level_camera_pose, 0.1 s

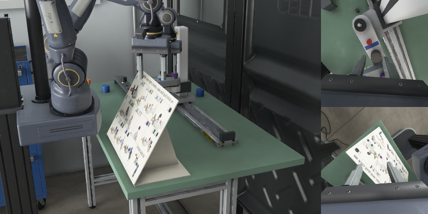R -32 333 1188, -1 100 0, -97 -1 23, 60. L 28 446 1702, 0 100 2, 98 0 -20, 41. Base. Camera 664, -1 34 94, 100 2 0
R492583547499600500403499523060 L507611676500600502598500480041 B500500500

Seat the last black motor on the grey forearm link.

L502608684500600502596500472053
